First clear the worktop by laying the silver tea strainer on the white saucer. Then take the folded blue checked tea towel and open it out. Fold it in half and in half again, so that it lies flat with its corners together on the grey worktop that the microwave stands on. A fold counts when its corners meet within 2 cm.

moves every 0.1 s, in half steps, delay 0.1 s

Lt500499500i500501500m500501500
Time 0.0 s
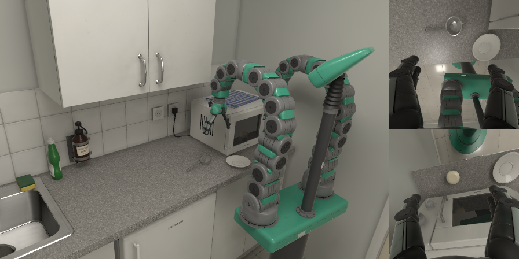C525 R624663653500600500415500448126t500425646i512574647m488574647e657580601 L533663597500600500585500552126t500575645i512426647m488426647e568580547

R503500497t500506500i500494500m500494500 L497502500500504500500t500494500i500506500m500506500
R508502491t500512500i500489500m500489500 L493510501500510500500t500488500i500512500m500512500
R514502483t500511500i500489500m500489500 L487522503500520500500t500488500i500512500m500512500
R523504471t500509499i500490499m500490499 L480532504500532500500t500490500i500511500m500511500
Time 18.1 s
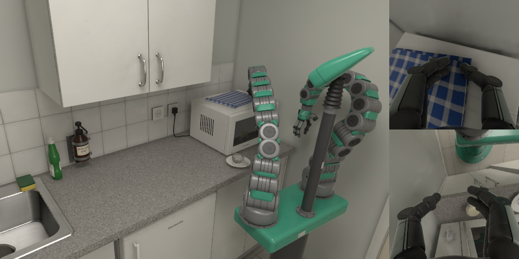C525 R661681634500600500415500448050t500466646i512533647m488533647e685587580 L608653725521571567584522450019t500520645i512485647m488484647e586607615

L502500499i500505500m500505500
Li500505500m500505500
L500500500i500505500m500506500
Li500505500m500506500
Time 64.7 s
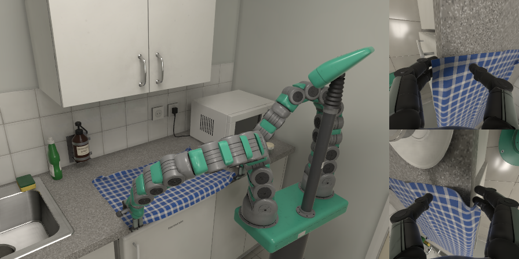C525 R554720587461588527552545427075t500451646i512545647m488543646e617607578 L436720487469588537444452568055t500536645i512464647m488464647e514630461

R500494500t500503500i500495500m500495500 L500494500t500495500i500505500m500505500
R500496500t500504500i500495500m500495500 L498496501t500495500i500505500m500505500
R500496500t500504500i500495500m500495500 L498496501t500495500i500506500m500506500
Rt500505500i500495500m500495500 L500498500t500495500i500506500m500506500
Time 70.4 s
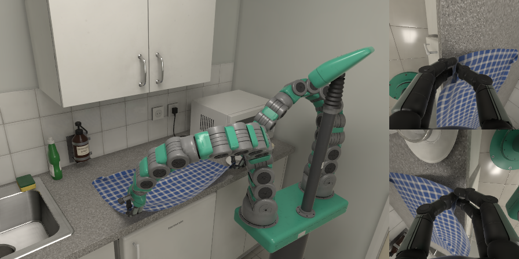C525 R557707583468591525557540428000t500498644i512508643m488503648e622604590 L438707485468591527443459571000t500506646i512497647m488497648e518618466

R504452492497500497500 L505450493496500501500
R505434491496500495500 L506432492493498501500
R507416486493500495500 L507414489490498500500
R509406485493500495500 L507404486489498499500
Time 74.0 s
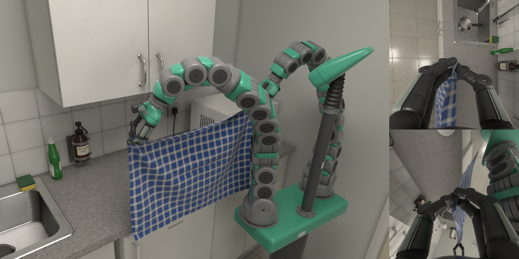C525 R569623564457590506556531424000t500499644i512508643m488504648e650576593 L446623470448585496445470578000t500505646i512498647m488497648e542580487

R487610516502500480500 L489608512502500480500
R486610517501502479500 L490612513502500480500
R486610517502500480500 L489610512503500482500
R484608516502500480500e443544513 L486610514503502482500
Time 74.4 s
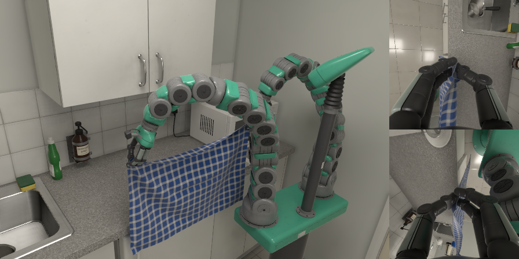C525 R566650568473596507561523424000t500499644i512508643m488504648e637586598 L443650473462592498441477577000t500505646i512498647m488497648e532588485

R482604520502502483500e443546516 L481606518502502483500
R479602525501500486500 L479600525503500487500
R472594536504500492500 L474594537504500492500
R464586545 L464588548
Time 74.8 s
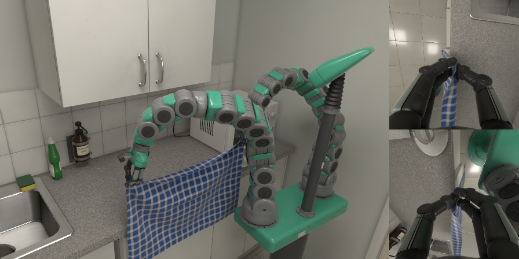C525 R561673573483598510562518424000t500499643i512508643m488504648e626596601 L439672479471596500439481577000t500505646i512498647m488497648e521595486

R459582551503500500500i500498500 L455584555501500502500
R458578556504500502500 L451580563502500506500
R454572561504500505500e470544530 L449572567504500507500
R452564565504500507500 L448562566504500507500
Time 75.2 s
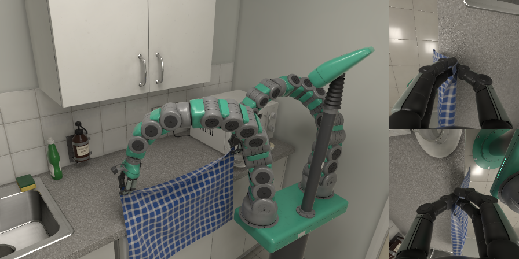C525 R552690585483598512562520424000t500499643i512508643m488504648e618605606 L428690492470595502440479577000t500505646i512498647m488497648e509602492

R448552566504500507500 L446554570504500507500
R446542570505500506500 L444544574503502510500
R442528574506500508500 L444530577503502510500
R440520578509500508500 L443520578505500509500
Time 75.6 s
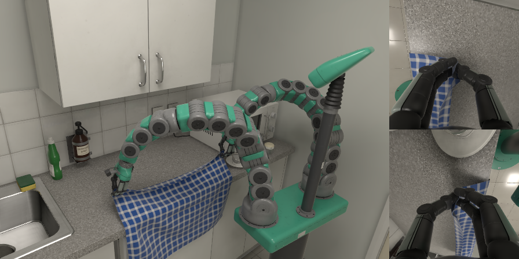C525 R540700600479597515561525425000t500499643i512508643m488504648e611612611 L416700507465594504441475577000t500505646i512498647m488497648e498608501

R441514579509500508500e470520517 L441518579506500511500
R440512578509500508500e468524518 L441516579506502511500
R438514579509500508500 L440512578506502511500
R438514579509500508500 L440514578505500512500
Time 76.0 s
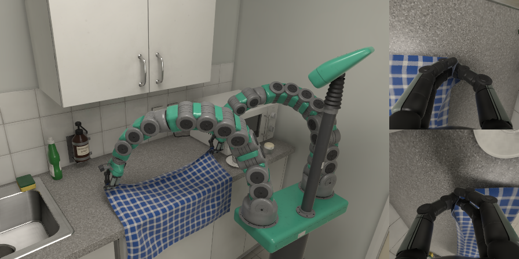C525 R529704616476595520560530426000t500499643i512508643m488504648e606616614 L405703523461592508443469576000t500505646i512498647m488497648e491612510

R438514576509500508500 L441518579505500512500
R440514578509500508500 L443516578506500511500
R443514573509500508500 L445516571506500511500
R444514567509502508500 L447518567506502511500
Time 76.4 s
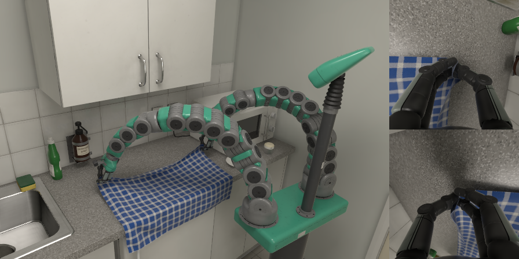C525 R515708635472593525558537428000t500500643i512508643m488504648e594622616 L391708541454588511446462575000t500505646i512498647m488497648e480621524

R450516559511502507500 L453518562508502509500
R455514558512500508500 L459520557508502509500
R458518553511500507500e469532497 L461520553508500509500
R458516550511500507500 L461518550508500509500
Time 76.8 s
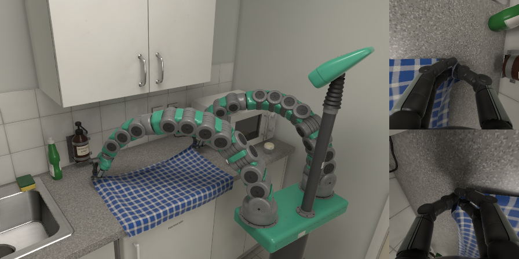C525 R505712647469590530557543430000t500500643i512508643m488504648e586629616 L381712554450585516449456573000t500505646i512498647m488497648e473628532

R462514545512502505500 L464516545508502509500
R468514537511502504500 L472516538506502508500
R476506527 L479512528
R483502517505500503500 L487508519501500504500
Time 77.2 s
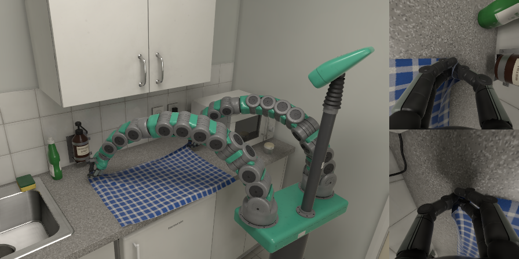C525 R499715655467588535555548432000t500500643i512508643m488504648e581633615 L375715562446582520451450572000t500505646i512498647m488497648e470633535

R491500508 L494502508501500504500
hold
hold
hold
